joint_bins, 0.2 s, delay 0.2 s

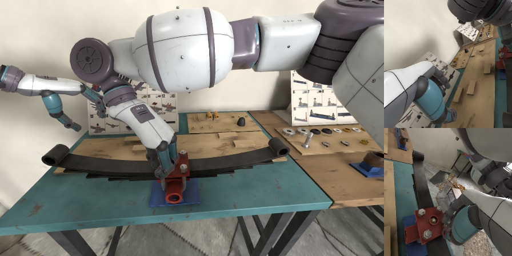R joints 147 13 -98 102 134 -110 -135, 541 54 121, 1 -1 -100, -71 -70 0, 7, tips 21 41 152, 34 71 154, 9 67 153. L joints -23 105 70 110 116 -46 -20, 718 299 169, 17 -20 -97, -63 73 -26, 57, tips 21 -19 153, 30 -97 155, 6 -96 155. Torso joints 269. Base. Head -4 31. Camera 271 -6 391, 85 -6 -52, -7 -100 0

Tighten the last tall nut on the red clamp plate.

123 144 131 133 137 160 187 0 128 131 126 128 126 128 128 128 128 128 128 128 128 128 128 128 121 128 128 128 128 128 128 128 128 128 129 128 128 128 128 128
